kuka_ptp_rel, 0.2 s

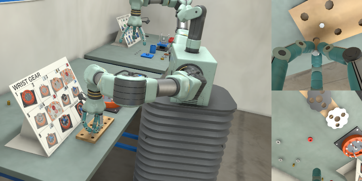R joints 8 133 2 112 -78 101 77, 312 -418 295, 0 0 -100, 0 100 0, 142, tips 0 -82 147, 71 41 147, -71 41 147. L joints 107 53 -112 121 -113 93 -61, 420 254 57, 0 0 -100, -16 -99 0, 6, tips 0 10 146, 11 -6 146, -10 -6 146. Torso joints 316. Base. Camera 262 1250 676, 0 -92 -39, -99 -4 11

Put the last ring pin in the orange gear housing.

R: PTP_REL {A1 -0.11, A2 0.00, A3 0.04, A4 -0.07, A5 0.01, A6 -0.02, A7 -0.01}
L: PTP_REL {A1 1.27, A2 -3.85, A3 2.39, A4 -0.16, A5 2.13, A6 1.82, A7 2.68}
L: GRIP(0.0)
